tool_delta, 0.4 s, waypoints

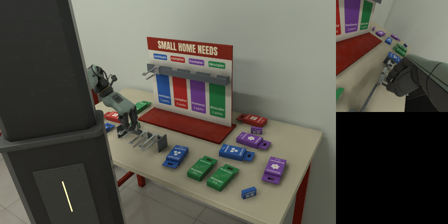R -224 665 1144, 5 100 7, 82 0 -57, 3, tips 19 43 149, 31 65 151, 8 66 150, -13 52 68. Base. Camera 1522, -4 47 88, 100 9 0

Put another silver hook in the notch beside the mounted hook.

R582537373500512500497t501513496i498493498m500496498r500500500 B500500500
